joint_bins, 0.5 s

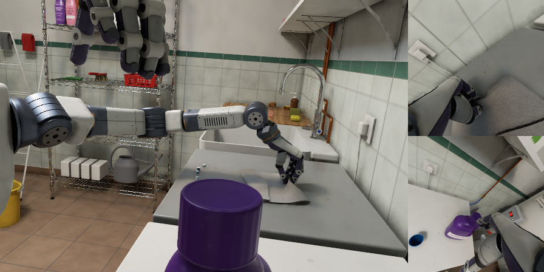R joints 125 1 -74 64 -99 104 -118, 538 72 1220, 0 0 -100, 100 0 0, 96, tips 15 -12 123, 21 106 124, 4 106 125, -13 107 122, -28 104 102. L joints -32 79 47 71 68 -61 12, 429 780 877, 4 4 -100, -79 -61 -6, 2, tips 16 -39 123, 21 -56 126, 4 -55 125, -13 -50 122, -28 -52 109. Torso joints 559. Base. Camera 803 -118 1228, -60 76 -24, 77 63 7

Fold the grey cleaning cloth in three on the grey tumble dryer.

128 128 128 128 128 128 128 255 128 128 128 128 128 128 128 128 128 128 128 128 128 128 128 129 82 161 181 80 145 136 0 129 127 128 128 129 128 129 129 128 128 128 128 128 129 128 128 128 128 128
